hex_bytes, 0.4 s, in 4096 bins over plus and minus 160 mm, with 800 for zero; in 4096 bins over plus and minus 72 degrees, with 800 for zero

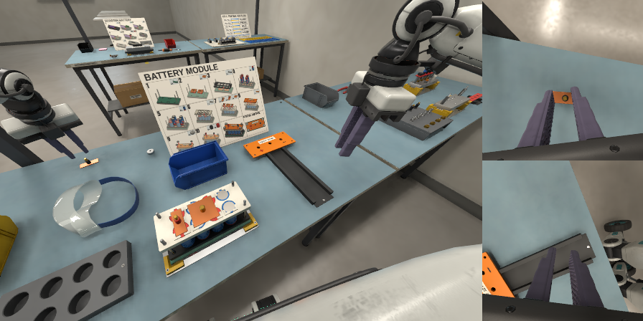R 269 276 321, 1 100 0, -8 0 -100, 22. L -557 367 405, -26 94 23, 66 0 75, 27. Base. Camera 426, 0 71 70, 100 0 0

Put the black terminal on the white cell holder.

800800800800800800D4979581E93F7FD7F57F0CAC800800800
